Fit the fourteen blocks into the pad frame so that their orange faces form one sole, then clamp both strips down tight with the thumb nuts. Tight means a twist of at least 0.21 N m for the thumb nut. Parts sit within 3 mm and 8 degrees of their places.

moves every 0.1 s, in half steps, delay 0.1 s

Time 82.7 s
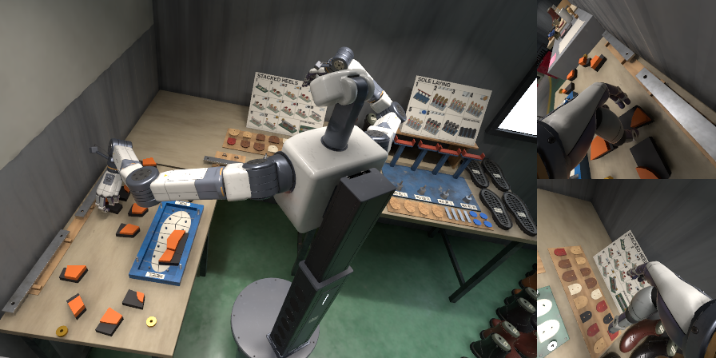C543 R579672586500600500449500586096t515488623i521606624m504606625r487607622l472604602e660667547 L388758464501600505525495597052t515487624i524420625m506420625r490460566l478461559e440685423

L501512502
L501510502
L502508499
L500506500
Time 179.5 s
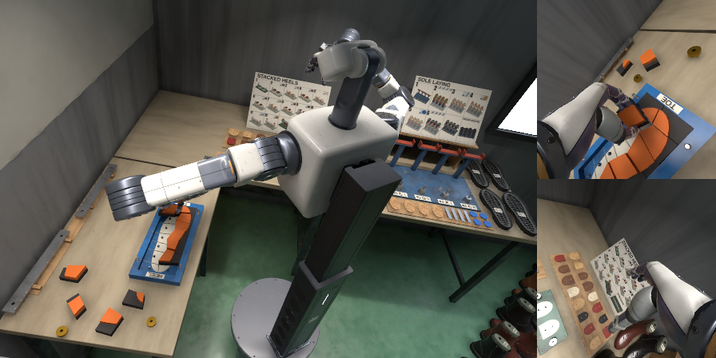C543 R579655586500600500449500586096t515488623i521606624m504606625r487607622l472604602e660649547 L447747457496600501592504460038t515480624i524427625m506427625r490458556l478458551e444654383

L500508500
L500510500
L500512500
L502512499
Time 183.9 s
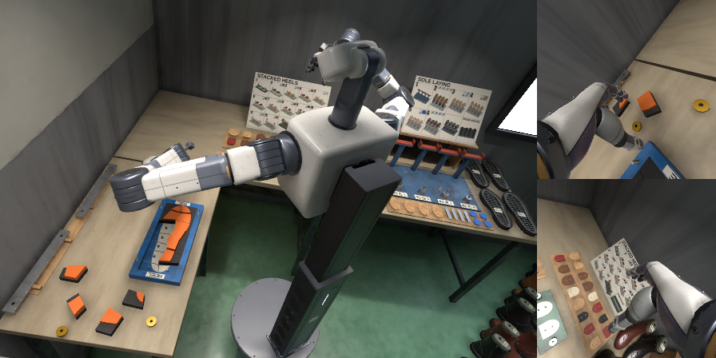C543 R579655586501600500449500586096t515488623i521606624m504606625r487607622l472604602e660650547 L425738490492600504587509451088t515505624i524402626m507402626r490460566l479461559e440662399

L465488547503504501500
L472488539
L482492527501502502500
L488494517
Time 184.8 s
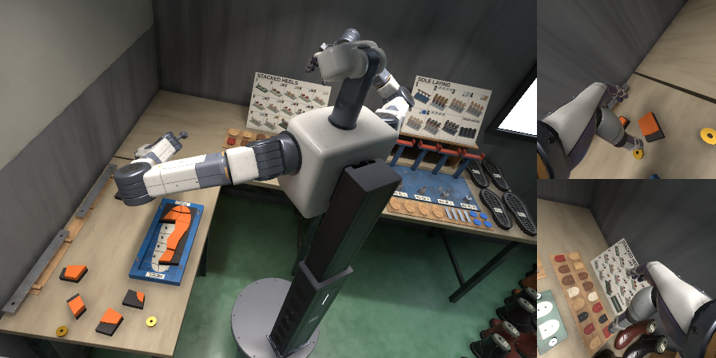C543 R579655586500600500449500586096t515488623i521606624m504606625r487607622l472604602e660650547 L418735500491599505586510449088t515505624i524402626m507402626r490460566l479461559e440664405

R500502500
R500510500e502508499 L500510500e498504501
R500526500e500524500 L500526500e498520501
R500542500e502540499 L500544500e500538500
R498552501e504546498 L500552500e501548502
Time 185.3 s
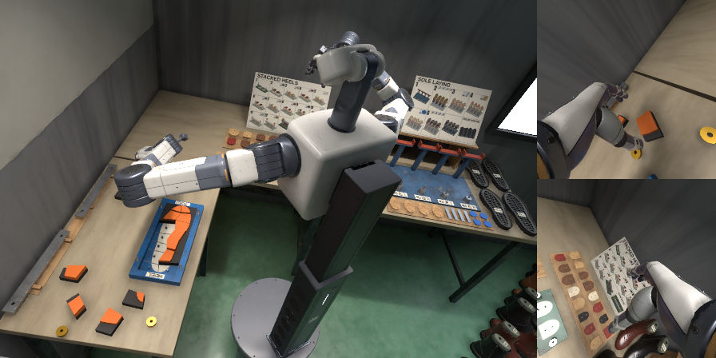C543 R579660586501600500449500586096t515488623i521606624m504606625r487607622l472604602e660654546 L418740500491599505586510449088t515505624i524402626m507402626r490460566l479461559e440668405

R500554500e504546498 L500554500e501548502
R500548500e502546499 L500548500e500546500
R500540500e498544501 L500542500e500544500
R500532500e495540503 L500532500e498540496
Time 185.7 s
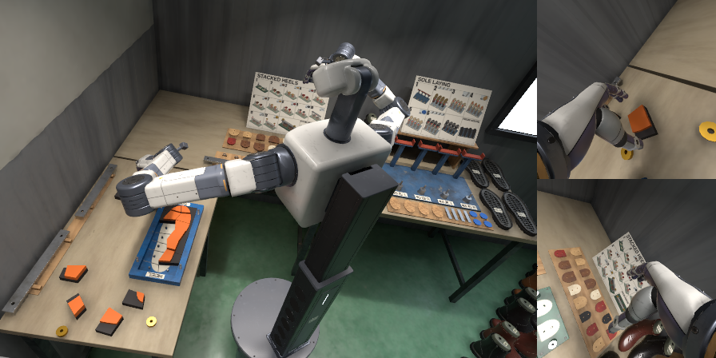C543 R579670586500600500449500586096t515488623i521606624m504606625r487607622l472604602e661664546 L418751500491599505586510449088t515505624i524402626m507402626r490460566l479461559e440678406

R500518500 L500518500
hold
hold
hold
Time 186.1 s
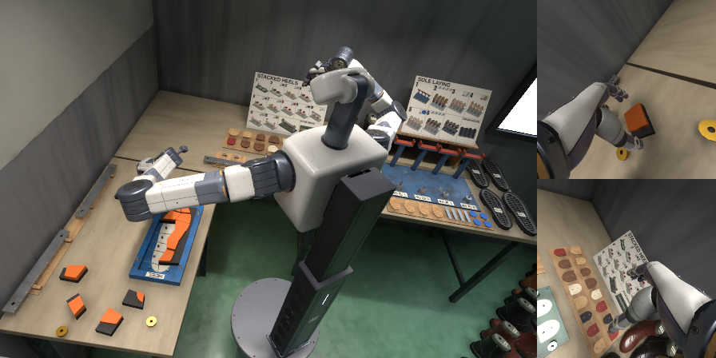C543 R579672586500600500449500586096t515488623i521606624m504606625r487607622l472604602e660667547 L418753500491599505586510449088t515505624i524402626m507402626r490460566l479461559e439681405

hold
hold
Lt500496501
L500502500t500490502i500503501m500503500r500500499l500500499
L502504499t500497501i500501500m499500500l500500501
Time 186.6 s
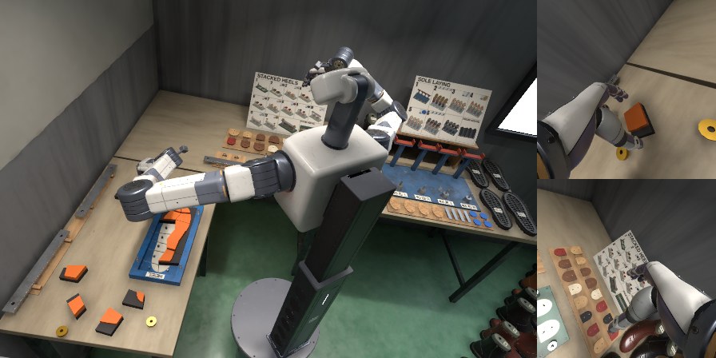C543 R579672586500600500449500586096t515488623i521606624m504606625r487607622l472604602e660666546 L418753500491599505586510449086t515503625i524402626m507402626r490460566l479461559e439681405

L502508499t500493501i500503501m500503500r500500498l500500499
L502510499t500488501i500505501m500506500r500500497l500500497
L500510500t500485500i500507501m500507500r500500497l501500497
L502512499t500506499i500498499m500500499r500500502l500500502
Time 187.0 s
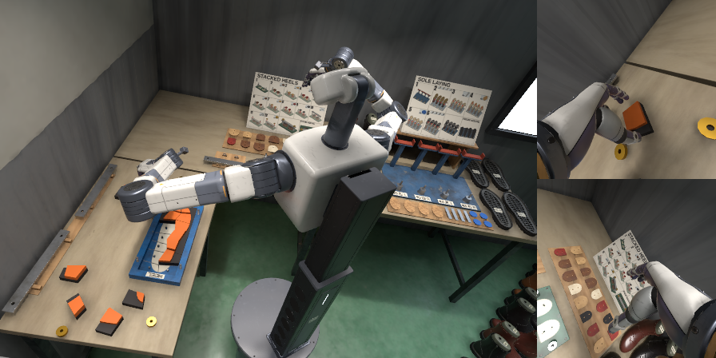C543 R579672586500600500449500586096t515488623i521606624m504606625r487607622l472604602e660666546 L418755500491599505585510449065t515489626i524409627m506408626r490460563l479461557e440682406

L501512497t500511499i500494499m500498500l500500503
L501512497t500512499i500497499m500497500r500500502l500500502
L502510499i500501499r500500501
L503510501t500502499
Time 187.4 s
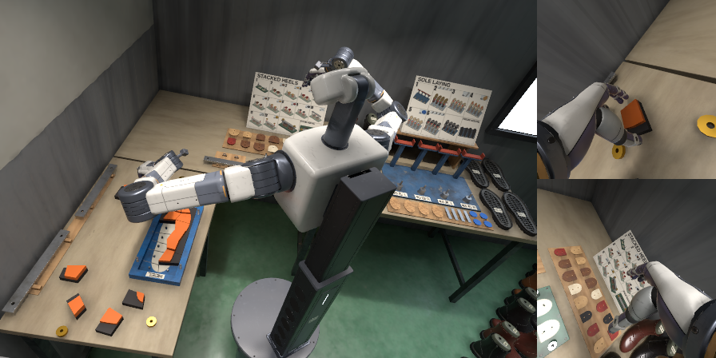C543 R579672586500600500449500586096t515488623i521606624m504606625r487607622l472604602e660666546 L419757499491599505586510449079t515500625i523406626m506406625r490460566l479461559e440683406

L502510499
L500512500
L500512500
L500510500
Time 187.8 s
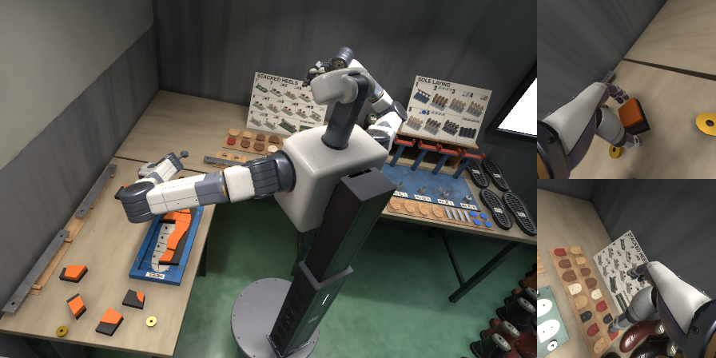C543 R579672586500600500449500586096t515488623i521606624m504606625r487607622l472604602e660666546 L419759499491599505586510449080t515501624i524406625m506406625r490460566l479461559e440684406

L500508500
hold
hold
hold
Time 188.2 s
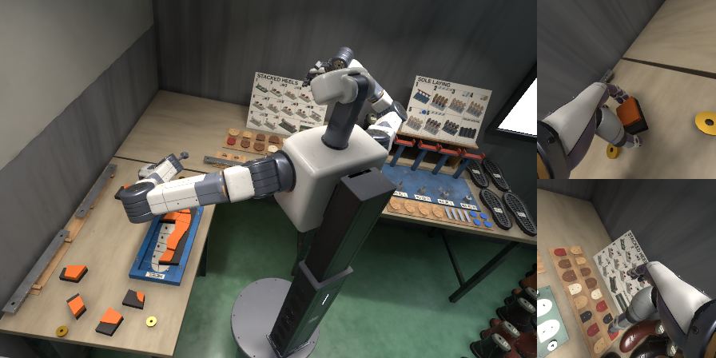C543 R579672586500600500449500586096t515488623i521606624m504606625r487607622l472604602e660666546 L419760499491599505586510449080t515501624i524406625m506406625r490460566l479461559e440684406

Lt500494500i500506500m500505500
hold
Lt500495500i500506500m500505500
Lt500495500i500506500m500505500
Lt500495500i500501500m500505500
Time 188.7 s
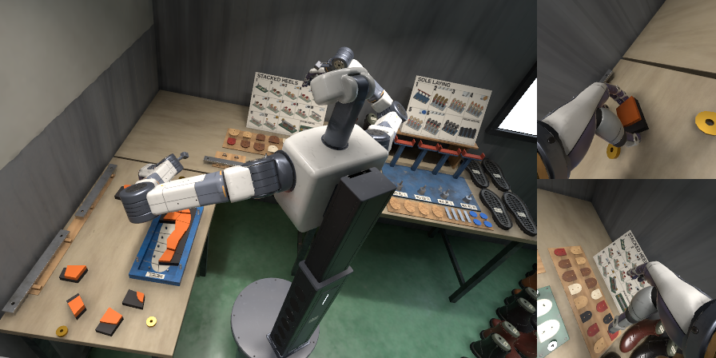C543 R579672586500600500449500586096t515488623i521606624m504606625r487607622l472604602e660666546 L419760499491599505586510449066t515494624i524413625m506412625r490460566l479461559e440684406

Lt500495500m500505500
Lt500501500m500505500
Lt500498500i500502500m500501500
Lt500490500i500506500m500504499r500500498l500500499
Lt500482499i500509500m500506499r500500497l500500497
Lt501481499i499509500m500508499r500500497l501500497
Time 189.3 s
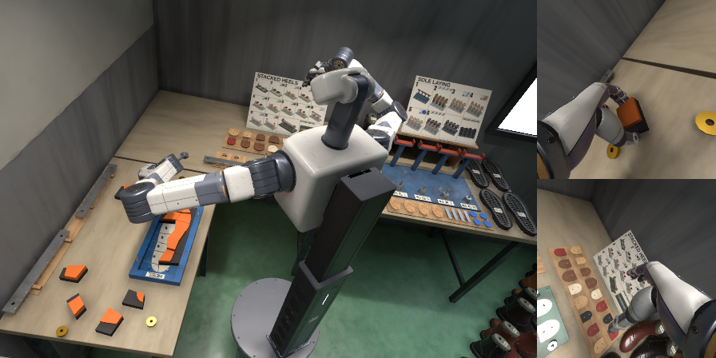C543 R579672586500600500449500586096t515488623i521606624m504606625r487607622l472604602e660666546 L419760499491599505586510449062t515492624i524414625m506416625r490460565l479461559e440684406

Lt501481499i499510500m500509499r500500497
Lt501481498r500500497l501499498
Lm500509498r500500497l500500498
Lr500500497l500500498
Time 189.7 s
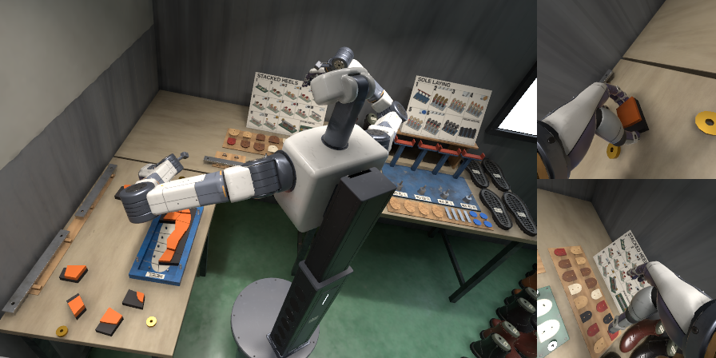C543 R579672586500600500449500586096t515488623i521606624m504606625r487607622l472604602e660666546 L419760499491599505586510449060t515491624i524415625m506416625r490460561l479460555e440684406

Lr500500497l500500498
hold
Lr500499498l500499498
L502496499
L502490499
L500480500t502481498r499499499l500499499
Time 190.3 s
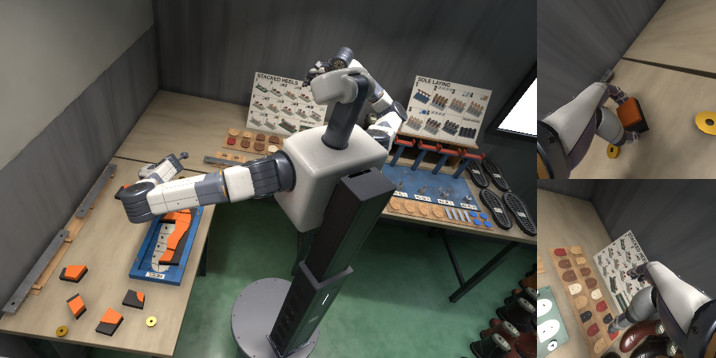C543 R579672586500600500449500586096t515488623i521606624m504606625r487607622l472604602e660666546 L419760499491599505586510449060t515491624i524415625m506416625r490459557l479460552e440684406

L498468501
L498454501
L500446500t501481498r500498499
L504446494500508500500
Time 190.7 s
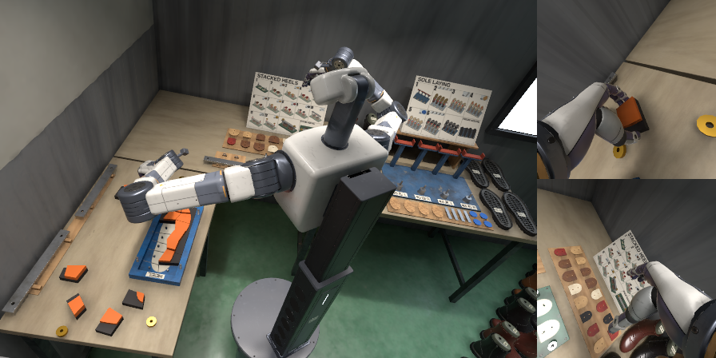C543 R579672586500600500449500586096t515488623i521606624m504606625r487607622l472604602e660666546 L419754499491599505586510449060t516491624i524415625m506417625r490459556l478459551e440682405

L509454487500520500500
L509466478500530500500
L511480472500536500500
L511490470500540500500
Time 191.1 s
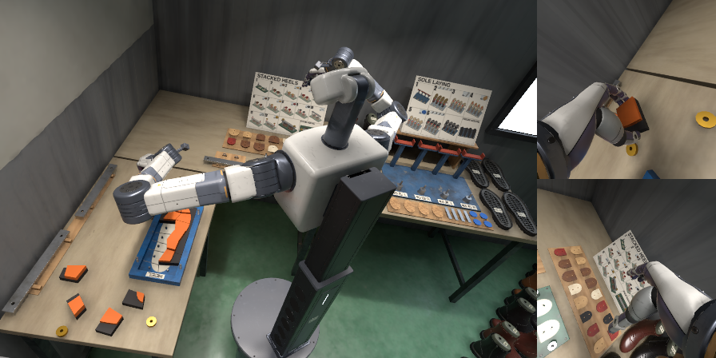C543 R579672586500600500449500586096t515488623i521606624m504606625r487607622l472604602e660666546 L420744496492599507577511437060t516491624i524415625m506417625r490457556l478459551e440674396

L512496471499540498500
L512496471499538498500
L514498470500538500500
L512498471500540500500
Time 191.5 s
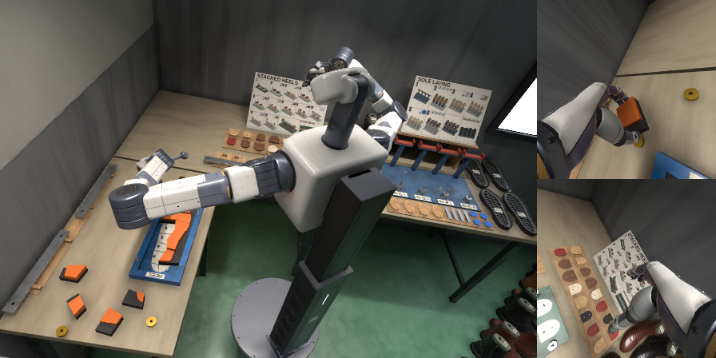C543 R579672586500600500449500586096t515488623i521606624m504606625r487607622l472604602e660666546 L423743490494600508556510418060t516491624i524415625m506417625r490457556l478459551e441667387

L512498471500540500500
L511498470500540500500
L513500469499540498500
L512500471500540500500
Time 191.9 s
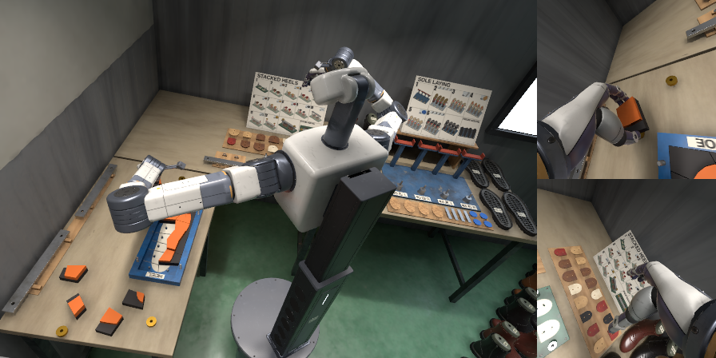C543 R579672586500600500449500586096t515488623i521606624m504606625r487607622l472604602e660666546 L426743484496600509531510405060t516491624i524415625m506417625r490457556l478459551e443663382

L512500471500540500500
L512500471500540500500
L511498474500538500500
L513500473500538500500
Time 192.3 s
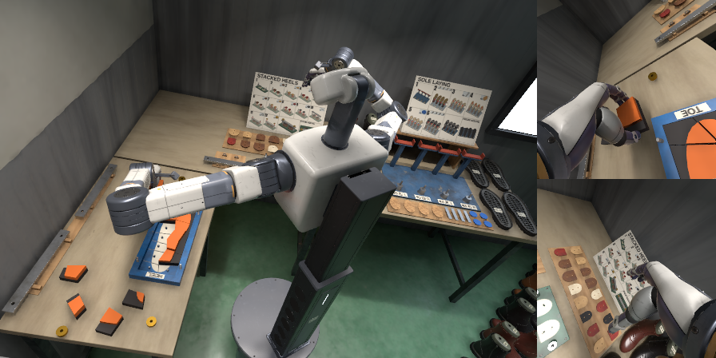C543 R579672586500600500449500586096t515488623i521606624m504606625r487607622l472604602e660666546 L429743479499600510503510401060t516491624i524415625m506417625r490457556l478459551e444660378

L515500472500540500500
L515500472500542500500
L514498475500540500500
L508498485500526500500
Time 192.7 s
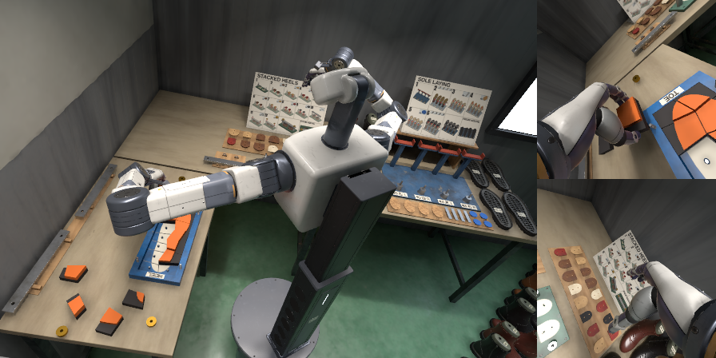C543 R579672586500600500449500586096t515488623i521606624m504606625r487607622l472604602e660666546 L431743474501600510479510403060t516491624i524415625m506417625r490457556l478459551e445659377

L504500494
hold
hold
hold
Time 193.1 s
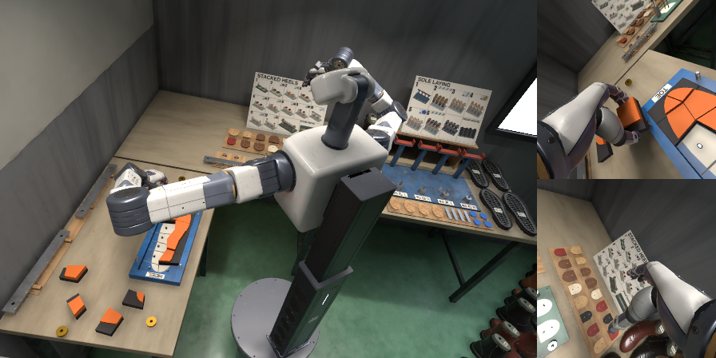C543 R579672586500600500449500586096t515488623i521606624m504606625r487607622l472604602e660666546 L432743472502600509468510406060t516491624i524415625m506417625r490457556l478459551e445659377

L505500488499516498500
L511498477500532500500
L512498471500540500500
L511498470500538500500t500481498m499508499
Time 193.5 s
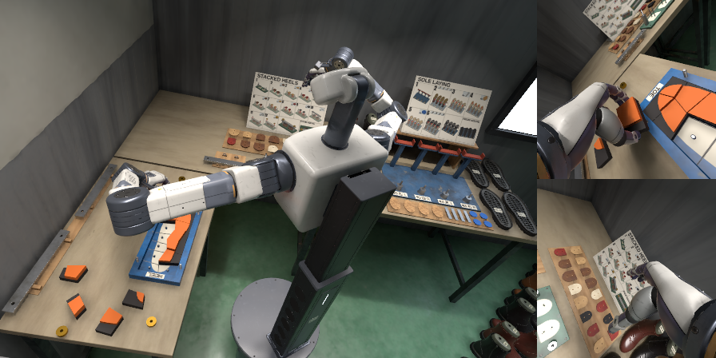C543 R579672586500600500449500586096t515488623i521606624m504606625r487607622l472604602e660666546 L434743468503600509452509413060t516491624i524415625m506417625r490457556l478459551e445659377

L512498471500538500500
L515498472500540500500
L515498472500540500500
L513500473500540500500
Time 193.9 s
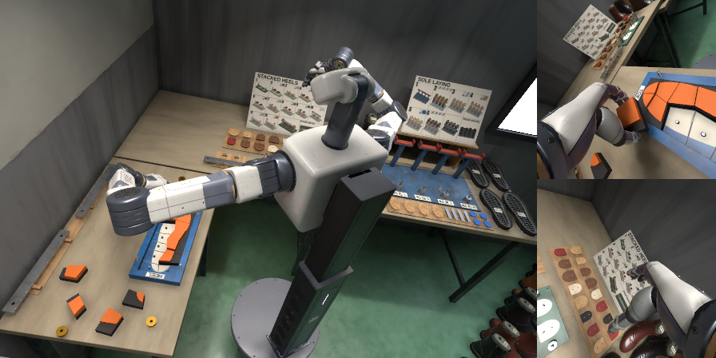C543 R579672586500600500449500586096t515488623i521606624m504606625r487607622l472604602e660666546 L437743462506600508429510430060t515491624i523415625m506417625r490457556l478459551e445659378

L513500473500540500500
L513500473497540499500
L512500471497538499500
L513500473500538500500
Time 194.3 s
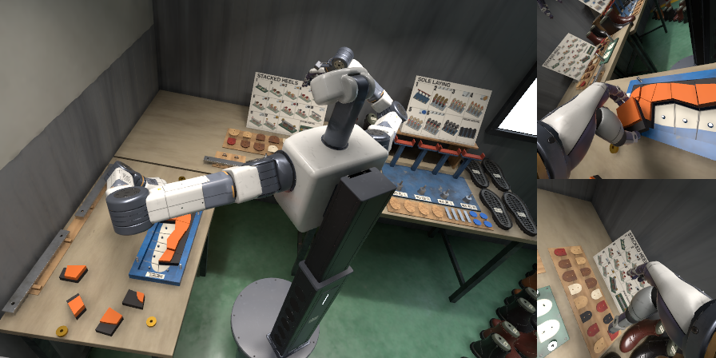C543 R579672586500600500449500586096t515488623i521606624m504606625r487607622l472604602e660666546 L440743456508600506412509452060t515491624i523415625m506416625r490457556l478459551e444661379

L513502473500538500500
L513502473500540500500
L511504474500538500500
L511504477500534500500
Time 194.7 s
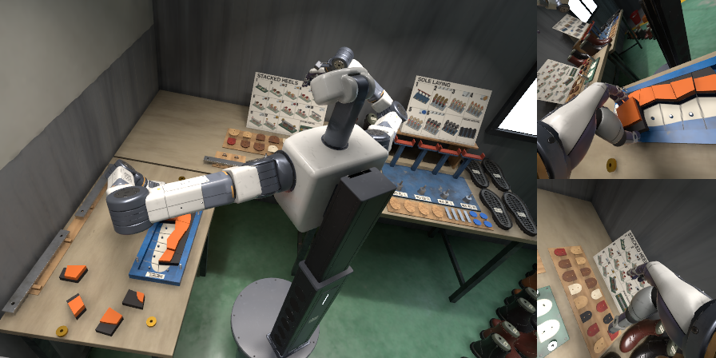C543 R579672586500600500449500586096t515488623i521606624m504606625r487607622l472604602e660666546 L443743451509600504404509475060t515491624i523415625m506416625r490457556l478459551e444662380

L510508479498530501500
L509510482498524501500
L505518488500516500500
L504522494500510500500
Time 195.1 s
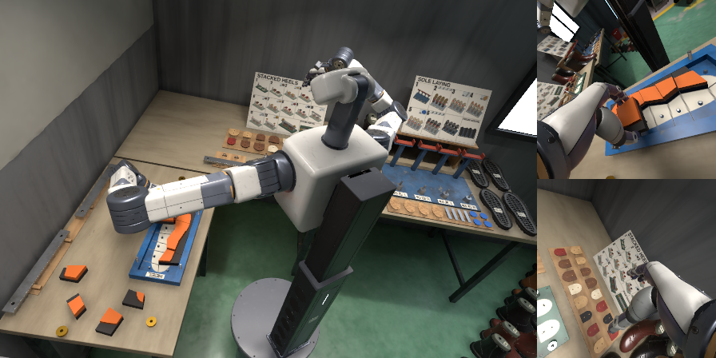C543 R579672586500600500449500586096t515488623i521606624m504606625r487607622l472604602e660666546 L445746446509600502400509496060t515491624i523415625m506416625r490457556l478459551e443663382

L501520497
L500514500
hold
L500502500
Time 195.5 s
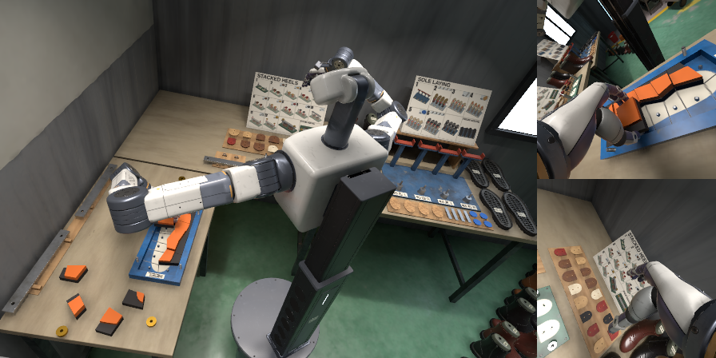C543 R579672586500600500449500586096t515488623i521606624m504606625r487607622l472604602e660666546 L445749446509600502400509498060t515491624i523415625m506416625r490457556l478459551e443665383

L500500500
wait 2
L500502500
L502504499497502499500
L502508499
L500510500
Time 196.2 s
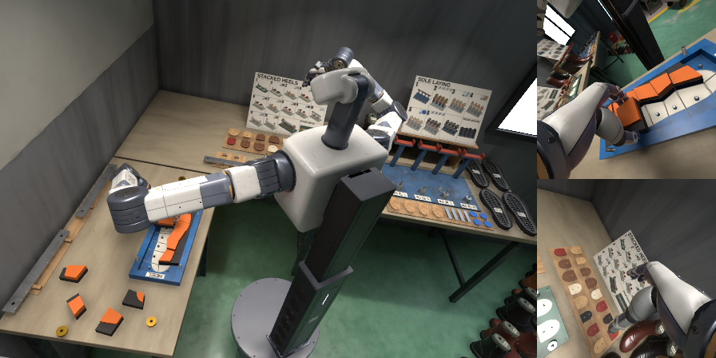C543 R579672586500600500449500586096t515488623i521606624m504606625r487607622l472604602e660666546 L445750446509600501400509498060t515491624i523415625m506416625r490457556l478459551e442666384

L500510500
L502508499
L502508499
L500508500
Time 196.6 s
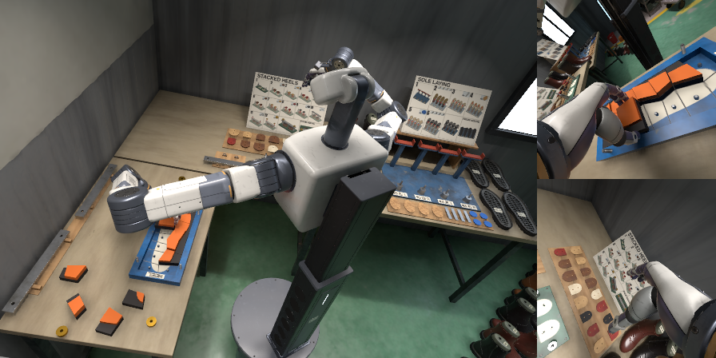C543 R579672586500600500449500586096t515488623i521606624m504606625r487607622l472604602e660666546 L445752446509600501400509499060t515491624i523415625m506416625r490457556l478459551e442666385

L501506502
L503506501
L503506501
L502506499
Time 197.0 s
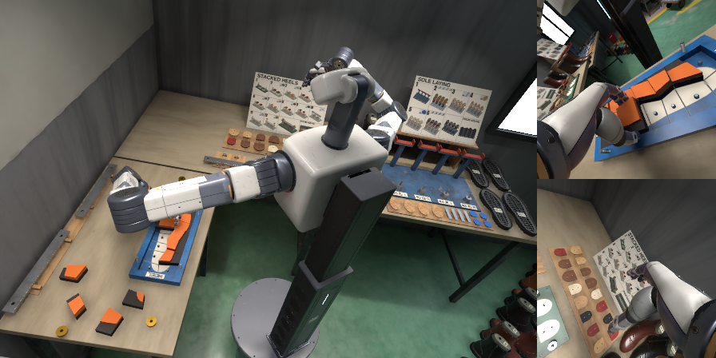C543 R579672586500600500449500586096t515488623i521606624m504606625r487607622l472604602e660666546 L445753446509600501400509498060t515491624i523415625m506416625r490457556l478459551e442667385

L500504500
L500504500
L500506500
L500506500
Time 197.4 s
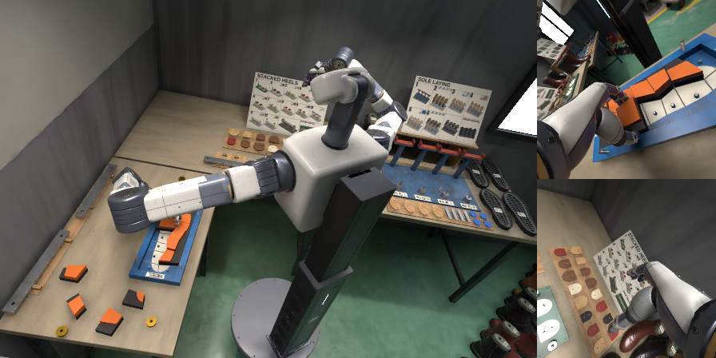C543 R579672586500600500449500586096t515488623i521606624m504606625r487607622l472604602e660666546 L446754446509600501400509498060t515491624i523415625m506417625r490457556l478459551e442667385

hold
L500500500
hold
hold
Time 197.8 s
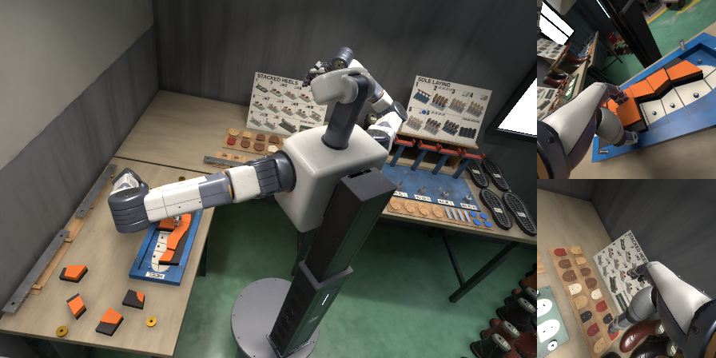C543 R579672586500600500449500586096t515488623i521606624m504606625r487607622l472604602e660666546 L446754446509600501400509499060t515491624i524415625m506417625r490457556l478459551e442667385

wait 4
L500498500
L502498499500502500500
hold
hold
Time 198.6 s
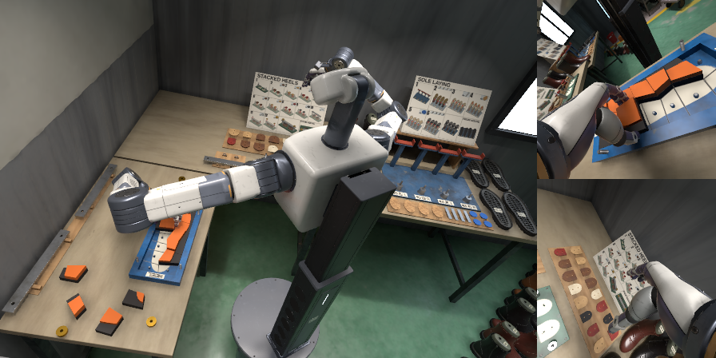C543 R579672586500600500449500586096t515488623i521606624m504606625r487607622l472604602e660666546 L446754446509600501400509499060t515491624i523415625m506417625r490457556l478459551e442667385

L503500501
L503500501497500499500
L503502501
L500502500496500500500t502481498m501507499
L500504500
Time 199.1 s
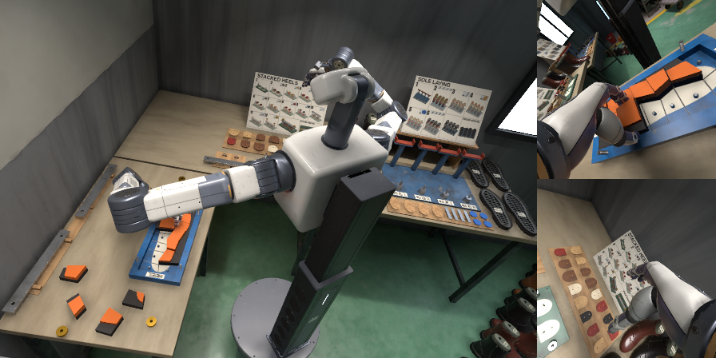C543 R579672586500600500449500586096t515488623i521606624m504606625r487607622l472604602e660666546 L446754446509600500400509499060t515491624i523415626m506417625r490457556l478459551e442668386

L500504500497500499500
hold
L500502500
hold
